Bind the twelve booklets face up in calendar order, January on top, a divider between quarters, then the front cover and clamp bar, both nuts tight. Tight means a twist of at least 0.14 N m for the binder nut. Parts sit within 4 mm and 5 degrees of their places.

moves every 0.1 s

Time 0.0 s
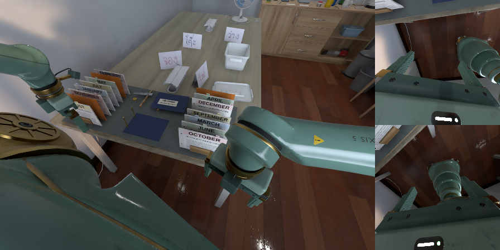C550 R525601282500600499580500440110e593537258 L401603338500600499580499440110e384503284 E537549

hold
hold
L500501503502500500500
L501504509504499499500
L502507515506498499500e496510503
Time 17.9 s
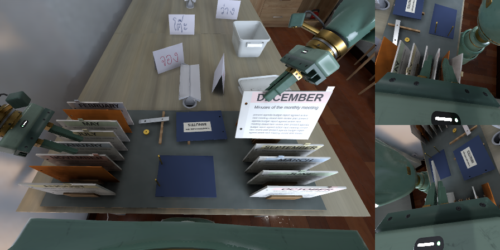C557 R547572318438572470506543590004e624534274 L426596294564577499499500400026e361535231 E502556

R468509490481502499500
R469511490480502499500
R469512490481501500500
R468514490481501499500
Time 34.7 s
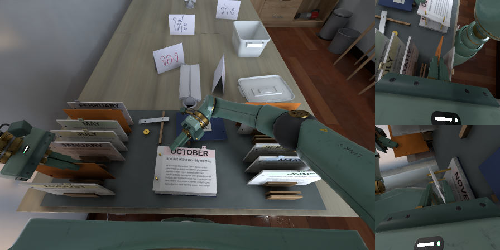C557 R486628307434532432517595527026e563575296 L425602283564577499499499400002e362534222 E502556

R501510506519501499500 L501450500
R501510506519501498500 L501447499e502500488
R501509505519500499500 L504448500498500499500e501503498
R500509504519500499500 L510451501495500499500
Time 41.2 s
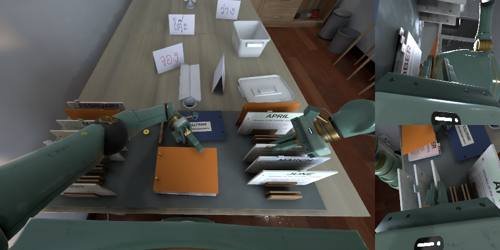C557 R567614303436577501502500600005e637543246 L512624303561501421492401492026e452580294 E502556

R500488500 L500503503506500500500
R500479500 L500506505511500499500
R499470500 L500509507515500499500
R499461499 L500510508518500499500
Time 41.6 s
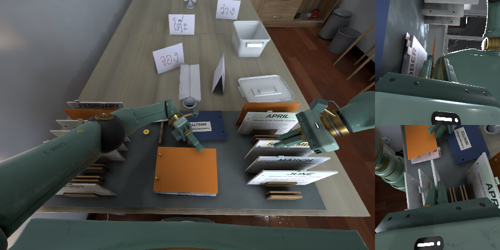C557 R567606304436577501502500600004e637541244 L512626305561512422491403478026e449579296 E502556

R500453499 L500510508519500499500
R500448499 L500509508520499499500
R500446499 L500509507520499499500
R495449499498500500500 L500508505519500499500
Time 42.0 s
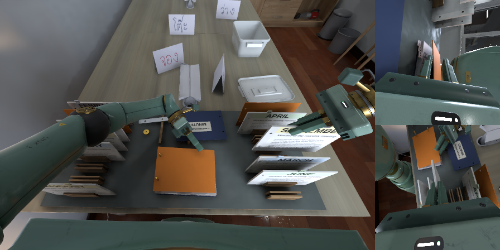C557 R567585303436577501502500600004e638537240 L512631308561533428490413451026e440576298 E502556

R488455499493500500500e498490516 L500508504519500499500
R479469500488500500500e495490529 L500507504520500499500
R473485500483501500500 L500507503520500499500
R470497500481502499500 L499502504519500499500
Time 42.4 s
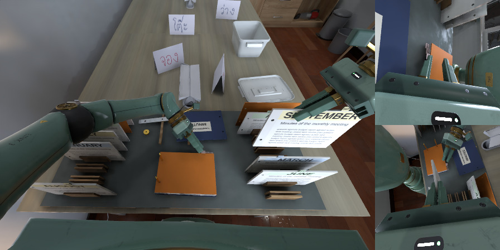C557 R559571303436576489503517599004e636533250 L512634310561552440489431429026e430574299 E502556

R469501500481502499500 L500492506517499499500
R469504499481502499500 L493480504515499499500
R469506499481502500500 L481469499512499500500
R469508499481503500500 L470464492509498500500
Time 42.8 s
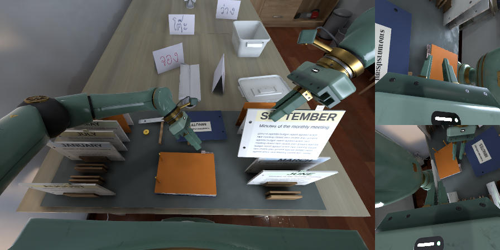C557 R546573303437571469506544589004e629534266 L509627311562563454490449415026e417567299 E502556

R469510499481503499500 L464466486507497500500
R469512499481502499500 L461468483506497501500
R469513499481502500500 L460469483506497501500
R468514500481502500500 L459470482506498501500
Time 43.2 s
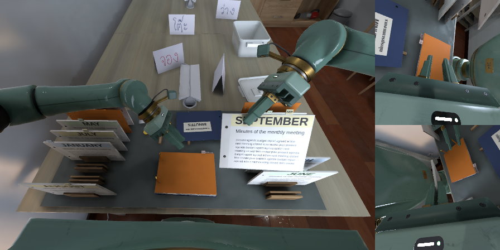C557 R533578303436560452510568573004e620538279 L493613305564569465495459409026e395557292 E502556

R468515500481502499500 L459473481506498501500
R468518500481502499500 L457477481506499501500
R467521500481503499500 L455480480507499501500
R466525501482503499500 L453485479507499501500
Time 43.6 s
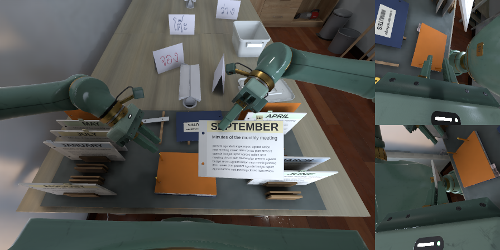C557 R519586303436545438513586550004e607546290 L475602297564572475499469405026e377548277 E502556

R465531501482503499500 L452490478508500501500
R464535501482502500500 L451495478508501500500
R465538502483502500500 L451498478508501500500
R466539502484503499500 L451500477508501500500
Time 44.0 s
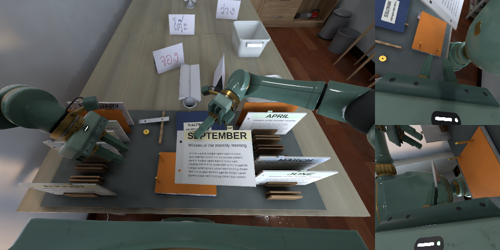C557 R504601304435528430514596525004e590560297 L455599288564575486499482402026e364541251 E502556

R468539502485503499500 L451502476509501500500
R475534501489502499500 L451504475508500501500
R487524500495501500500 L452506474507500501500e501484435
R497514500498501500500 L459506476506501500500
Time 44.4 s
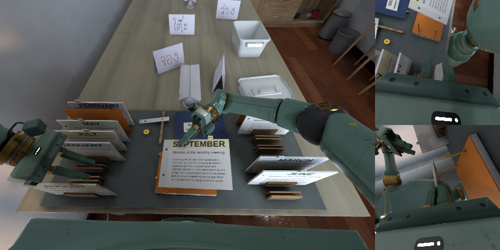C557 R493614304433517427516598508004e574571297 L435600277564577496500495400026e362533223 E502556

R501506500 L469505481505501500500
L479504488
L490502494
L497501498500500500500
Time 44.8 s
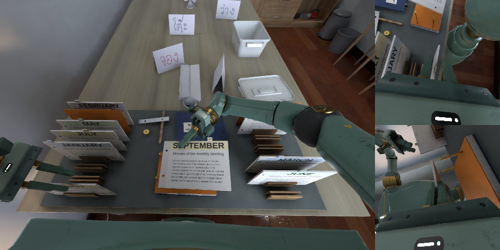C557 R493616304433517428516598508004e573572297 L425601272564576499499500400026e364530211 E502556

hold
hold
hold
R492501500 L500505500
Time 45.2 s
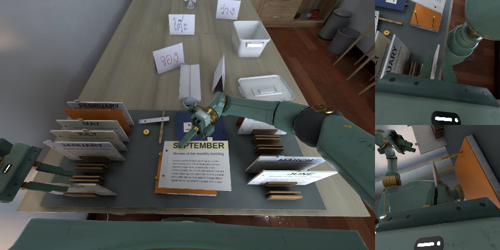C557 R493616304433517428516598508004e573572297 L425602272564576499499500400026e364530211 E502556

R485503500499499499500 L500512499
R483503500 L499520499
R487503500499499500500 L499524499
R492504500499500500500 L501521499
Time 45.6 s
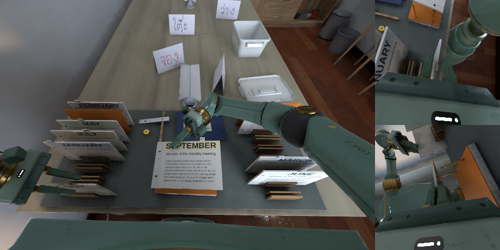C557 R487618304434516427516598507004e565573297 L425611272565576499499500400026e363531215 E502556

R497505500 L501515499
R499506499 L500508499
R500508499
R500511500
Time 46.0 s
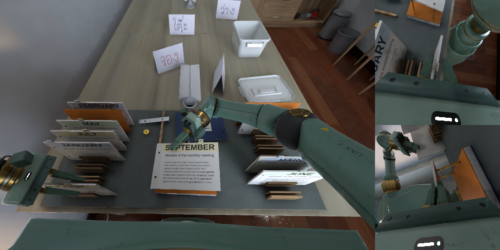C557 R486621304434516427516598507004e563574296 L425614272565576499499500400026e363532218 E502556

R500513500
R500509499
hold
hold
hold
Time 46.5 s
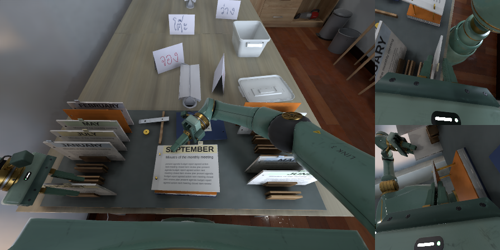C557 R486624304434516427516598507004e559576295 L425614272564576499499500400026e363532217 E502556

hold
R500499500500500500521 L500499500500500500474
hold
hold
hold
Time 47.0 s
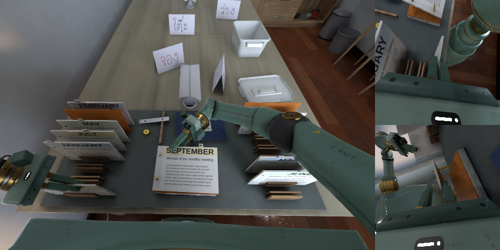C557 R486624304434516427516598507026e559576295 L425613272564576499499500400005e363532217 E502556

R500500500501500500500
R500502502504500500500 L500493500
R500504504508500499500 L500485500
R501506506513500499500 L501475499e503497485
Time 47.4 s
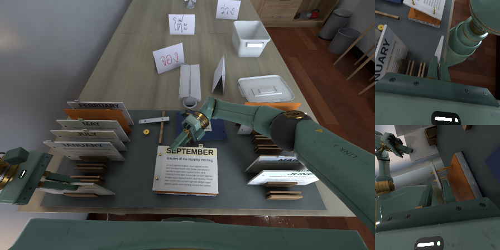C557 R486626305434523428517597515026e560575296 L425609272564577499499500400005e363531216 E502556

R501508508517500499500 L501467499e504496481
R501509507519500499500 L500459499e505494480
R501509507520500499500 L499453499e506494480
R501508506520500499500 L499449499e506497483
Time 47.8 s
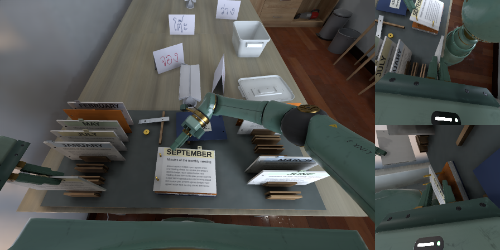C557 R486630309435542437518589541026e566572297 L425591272564577500499500400005e365529207 E502556

R501508505520500499500 L501448500e504499488
R500507504519501499500 L506450502497501499500e499502502
R500508504519501499500 L514456504493501499500
R501508503519500499500 L526473508487501499500
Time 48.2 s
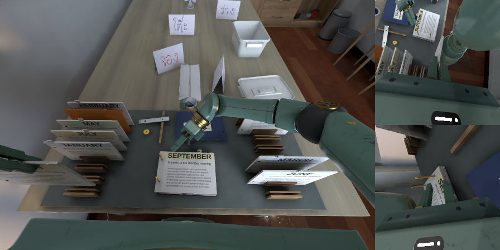C557 R486633310435559452519574565025e574570298 L428572273564577494499493400005e365530208 E502556

R501505503519500498500 L536489511483501499500
R501496505518500498500 L540499513481501499500
R503484509517500499500 L540501513481501500500
R514472512514498501500 L540503512482501500500
